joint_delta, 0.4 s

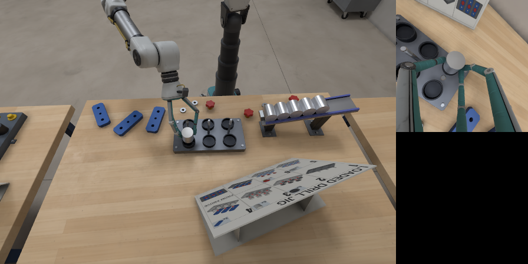R joints 74 76 -87 93 -112 45 -60, 628 -457 89, 58 -4 -82, -7 -100 0, 26, tips 0 -52 199, 3 0 199, -4 0 199. Torso joints 427. Base. Camera 1007 -473 679, -53 12 -84, 26 96 -3

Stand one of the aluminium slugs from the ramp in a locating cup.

R497499499499497496502527t500529496i463481478m536482479 B500500500
